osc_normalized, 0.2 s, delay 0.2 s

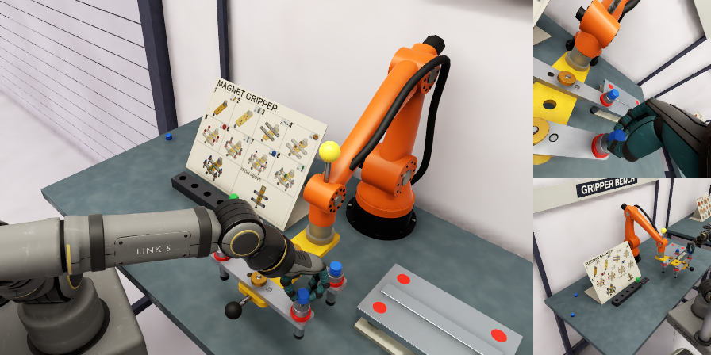R 421 -257 202, 1 -4 -100, 97 -24 2, 14, tips 13 25 104, 18 52 105, 3 51 105. Base. Camera 128 -611 782, 42 68 -60, 86 -52 1

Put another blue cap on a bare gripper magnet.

[0.002, 0.002, -0.001, 0.000, 0.000, 0.000, 0.99, 0.000, 0.000, 0.000, 0.000, 0.000, 0.000, 0.000, 0.000, 0.000, 0.000, 0.000, 0.000]
